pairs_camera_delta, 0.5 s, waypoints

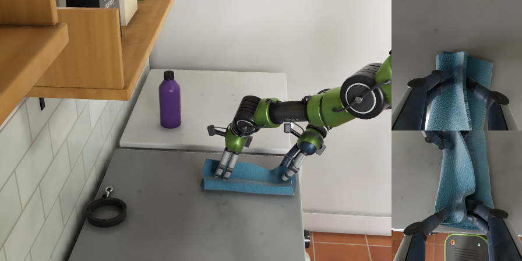R 250 124 1675, -56 80 23, 7 -23 97, 20, tips 0 -19 145, 12 18 146, -12 18 146. L 73 117 1693, -33 84 42, 9 -42 90, 17, tips 0 18 145, 12 -16 146, -12 -17 146. Camera 970, -1 -87 -49

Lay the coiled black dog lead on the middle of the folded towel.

R: position x=+2 y=-15 z=+15 rotation rx=+7.8 ry=+6.0 rz=-0.4 grip=+16 thumb thumb_x=+0 thumb_y=-9 thumb_z=+0 index index_x=+0 index_y=+8 index_z=+0 middle middle_x=+0 middle_y=+8 middle_z=+0 | L: position x=+2 y=-16 z=+16 rotation rx=+4.0 ry=+1.2 rz=+0.2 grip=+20 thumb thumb_x=+0 thumb_y=+10 thumb_z=+0 index index_x=+0 index_y=-10 index_z=+0 middle middle_x=+0 middle_y=-10 middle_z=+0
